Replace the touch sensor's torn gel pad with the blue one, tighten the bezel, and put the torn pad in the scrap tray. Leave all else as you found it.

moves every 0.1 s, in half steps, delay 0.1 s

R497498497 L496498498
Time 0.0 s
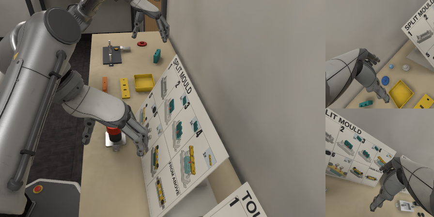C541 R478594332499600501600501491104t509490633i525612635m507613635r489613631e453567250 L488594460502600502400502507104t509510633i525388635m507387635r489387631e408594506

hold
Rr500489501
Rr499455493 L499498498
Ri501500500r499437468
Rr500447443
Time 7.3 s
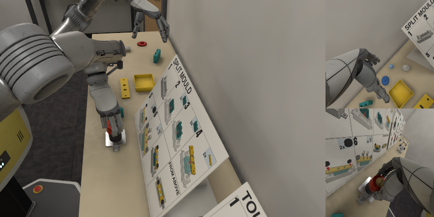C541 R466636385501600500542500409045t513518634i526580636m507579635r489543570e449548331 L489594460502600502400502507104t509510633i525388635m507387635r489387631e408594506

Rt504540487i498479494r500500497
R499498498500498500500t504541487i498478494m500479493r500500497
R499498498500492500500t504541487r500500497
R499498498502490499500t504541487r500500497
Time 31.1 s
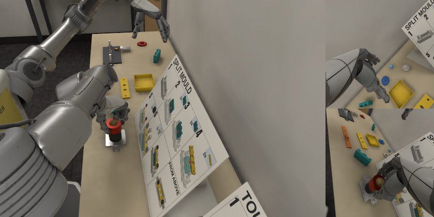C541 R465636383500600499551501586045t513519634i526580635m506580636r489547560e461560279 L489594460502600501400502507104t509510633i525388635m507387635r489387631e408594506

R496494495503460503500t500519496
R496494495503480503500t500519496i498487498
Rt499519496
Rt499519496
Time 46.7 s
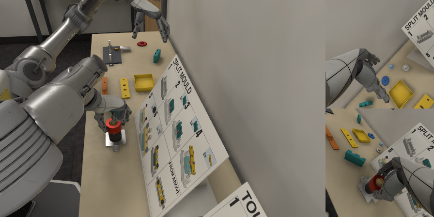C541 R464635383500600499569501572045t513519634i526580636m507580635r489547560e459556282 L489594460502600501400502507104t509510633i525388635m507387635r489387631e408594506

R497494497501438502500t501521496
R497496497503456503500t501521496
R497496497503478503500t501521496
Rt501521496
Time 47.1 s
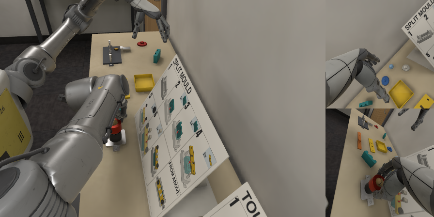C541 R465635383500600500535500594045t513519634i526580636m507580635r489547560e464567275 L489594460502600501400502507104t509510633i525388635m507387635r489387631e408594506

Rt500521496
Rt500521496
Rt500515497i499491498m500492498
Rt500504500i500497500m500498500
Rt500499500i500501500m500501500
hold
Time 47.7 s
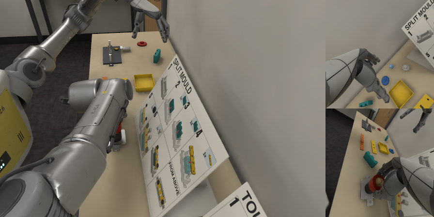C541 R465635382499600501534500594047t513518634i526582636m507581636r489547560e464568274 L489594460502600502400502507104t509510633i525388635m507387635r489387631e408594506

R496496498t500499500
R496496498498500501500t500499500i499500500m500500499
Rt500497500i500503500m500502500
Rt499494500i500508500m500507500r500498504
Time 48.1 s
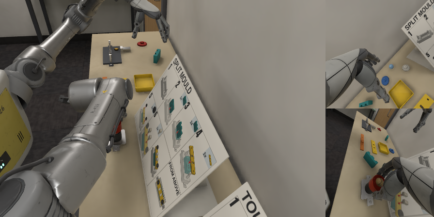C541 R464635382499600500534501594051t513517634i526584636m507583635r489547560e464568275 L489594460502600502400502507104t509510633i525388635m507387635r489387631e408594506

Rt499493500i500510500m500511500r500499505
Ri500506500m500508500r500499506
R499500498m500503500r500499506
Rm500499500
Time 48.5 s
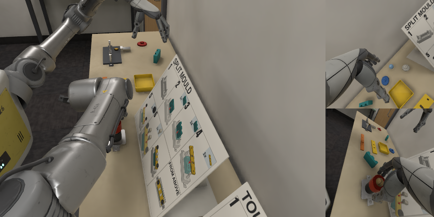C541 R464635382499600500534501594066t512510634i526592636m507593635r489545567e464568275 L489594460502600502400502507104t509510633i525388635m507387635r489387631e408594506

R499498498500504500500r500498504
R499498498500520500500
R497498500500542500500
R496500498499566498500
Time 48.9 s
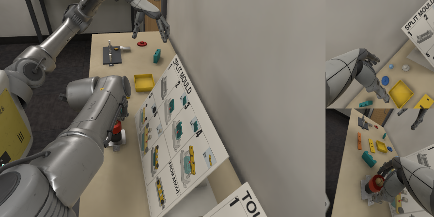C541 R465635382498600500548501588066t512510634i526592636m507592635r489543571e462562277 L489594460502600502400502507104t509510633i525388635m507387635r489387631e408594506

R496498498499582498500
R497498500500590497500e465424589
R498498501500592497500
R497498500499592498500
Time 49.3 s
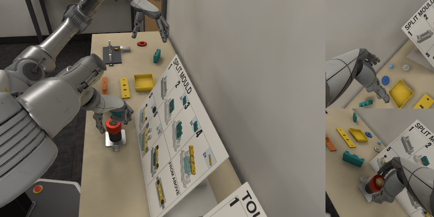C541 R464635384498600502591501542066t512510634i526592636m507592635r489543571e455547294 L488594460502600502400502507104t509510633i525388635m507387635r489387631e408594506

R497500497497592500500e473466604
R499500498499590498500
R499500498497590497500
R499500498497592500500
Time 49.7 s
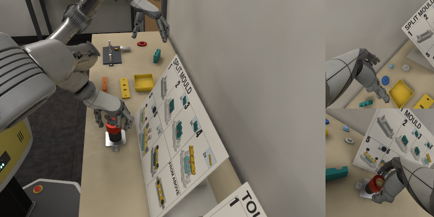C541 R465635385500600502597501477066t512510634i526592636m507592635r489543571e450542313 L489594460502600502400502507104t509510633i525388635m507387635r489387631e408594506

R497500497497592500500
R496500498497590500500e491516573
R496500498498586501500
R497498500500570500500
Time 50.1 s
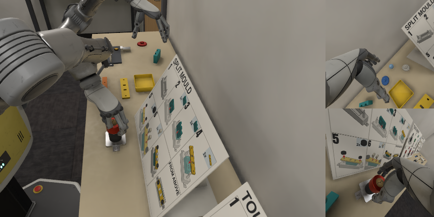C541 R466635385501600501562501422066t512510634i526592636m507592635r489543571e448545327 L489594460502600502400502507104t509510633i525388635m507387635r489387631e408594506

R499500498500550500500
R497500497500526500500
hold
hold
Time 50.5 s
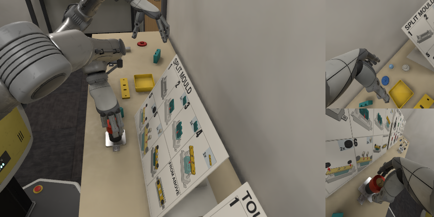C541 R466635385501600501542501409066t512510634i526592636m507592635r489543571e448547330 L489594460502600502400502507104t509510633i525388635m507387635r489387631e408594506

R497498500498500501500
hold
hold
Rt500502500m500498500
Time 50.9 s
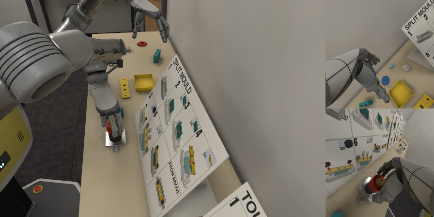C541 R466635385500600501542500409066t512510634i526592636m507591635r489543571e448547331 L489594460502600502400502507104t509510633i525388635m507387635r489387631e408594506

Rt501505500i499497499m500495500
Rm500495500
Rt501504500i500496500m500495500
Rt501504500i500495500m500495500
Rt501504500i500495500m500495500
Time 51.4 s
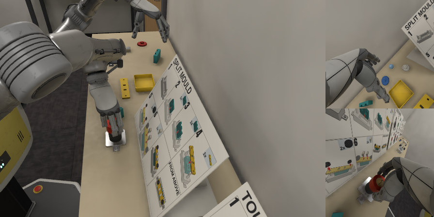C541 R466635385500600501542500409055t513515634i526587635m507585635r489543571e448547331 L489594460502600502400502507104t509510633i525388635m507387635r489387631e408594506

Rt501504500i500495500m500495500
Rt501504500i500495500m500495500
R499498498502496499500t500499500i500495500m500500499
R499498498502482499500i500495500
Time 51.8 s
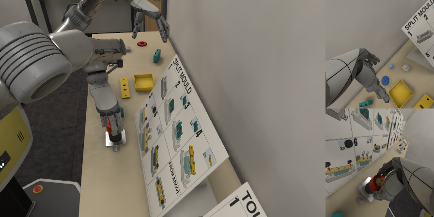C541 R466635385501600501543501410048t513517634i526582635m507582636r489543571e448547330 L489594460502600502400502507104t509510633i525388635m507387635r489387631e408594506

R497498497500464500500t500506499i500498500m500496499
R496498498500444500500t501516498i499495499m500492499r500501497
R497498500500428500500t502523496i499490498m500489498r500500497e497480466
R499496498500422500500t501522496r500500497
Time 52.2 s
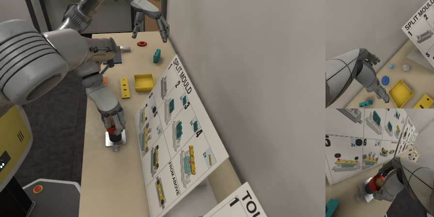C541 R465635385500600501574501433045t513519634i525581635m507580635r489544569e448544325 L489594460502600501400502507104t509510633i525388635m507387635r489387631e408594506

R499496498502422499500t501522496i499488498m500488497r500500497
R499496498502422499500t501522496r500500497
R499496498500422500500t501522496r500500497
R497496500500420500500t501522495i499489498r500501497e515506425
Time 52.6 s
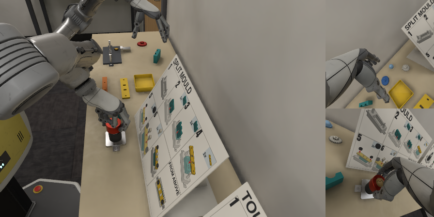C541 R465635385500600500599501485045t513519634i526580635m507580635r489544565e450542312 L489594460502600501400502507104t509510633i525388635m507387635r489387631e408594506

R496496498501420502500t501522495r500501497
R497496497503422500500t501522495r500501497
R497496497503422500500t501522496r500501498
R496496498500422500500t501522496e526540416
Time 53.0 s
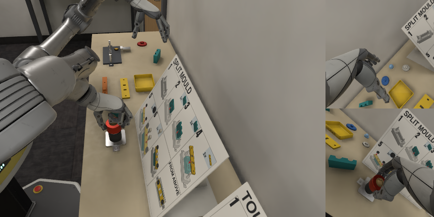C541 R464635384499600500590501543045t513519634i526580635m507580635r489545561e455547294 L489594460503600501400502507104t509510633i525388635m507387635r489387631e408594506

R497496497501422502500t501522496r500502499
R497496497501422502500t501522496
R497496497501424502500t501521496
R497496497501438502500t501521495
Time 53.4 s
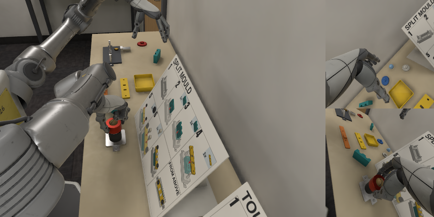C541 R464635383500600499552501585045t513520634i526581636m507580635r489547560e461559279 L489594460502600501400502507104t509510633i525388635m507387635r489387631e408594506

R497494497503458503500t501521495
R497494497501478502500t501521495
Rt501521495
Rt501521496
